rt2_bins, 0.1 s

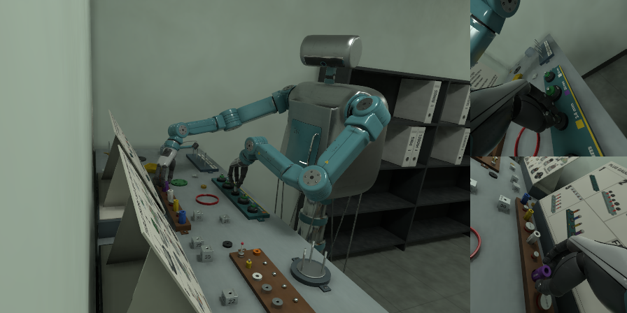R 625 -171 55, 0 1 -100, 71 71 0, 34, tips 15 22 124, 24 71 125, 7 71 126. L 342 -101 59, 0 0 -100, -26 97 0, 3, tips 14 -38 124, 24 -52 125, 6 -59 125. Base. Camera 879 1018 514, -40 -88 -26, -91 39 10

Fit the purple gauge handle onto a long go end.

0 129 128 127 128 128 128 187 128 128 128 128 127 128 128 126 128 128 127 126 128 128 128 255 128 128 128 128 128 128 128 128 128 128 128 128
